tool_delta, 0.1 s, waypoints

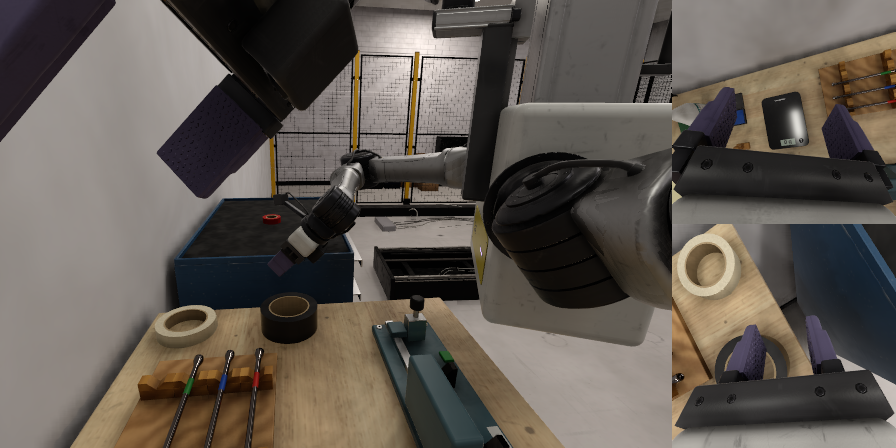R -112 302 691, -66 73 16, 24 0 97, 45. L -90 6 149, -68 72 -14, 19 36 91, 94. Base. Camera 1315, 0 30 95, 100 -1 0

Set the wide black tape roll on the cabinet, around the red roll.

R465414471500500499500 L500500500499500500500 B500500500
